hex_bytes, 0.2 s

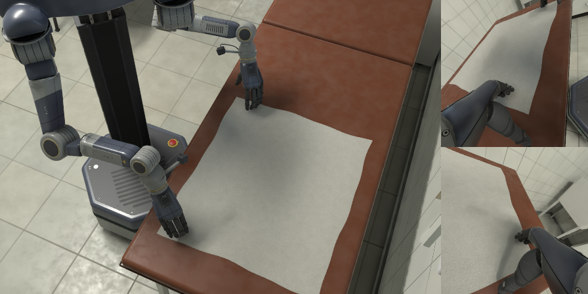R -132 1353 688, 6 99 15, 45 11 -89, 96, tips 15 -12 123, 21 106 124, 4 106 125, -13 107 122, -28 105 102. L 90 1353 1188, -15 99 6, -35 -11 93, 96, tips 15 12 123, 21 -106 124, 4 -106 125, -13 -107 122, -28 -104 102. Camera 2073, 0 82 57, 100 0 0

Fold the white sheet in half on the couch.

7F37FF83E8008008000038008008008008008008008008008008008008008008007FD7FB839800800800000800800800800800800800800800800800800800800800
